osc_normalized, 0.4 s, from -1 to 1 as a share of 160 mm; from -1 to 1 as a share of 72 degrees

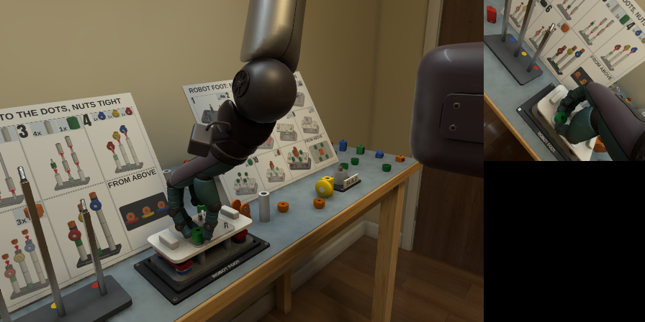R 431 161 77, 0 0 -100, 95 32 0, 15, tips 15 30 124, 23 60 125, 6 60 124, -10 43 56, -22 42 50. Base. Camera 51 398 329, 71 -63 -31, -68 -74 -6

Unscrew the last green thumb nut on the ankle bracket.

[-0.004, 0.005, -0.006, 0.003, -0.001, 0.639, 0.99, 0.007, 0.021, -0.011, 0.000, 0.000, 0.000, 0.000, -0.006, -0.007, 0.000, 0.000, 0.000, 0.000, 0.000, 0.000, 0.001, -0.002, -0.001]
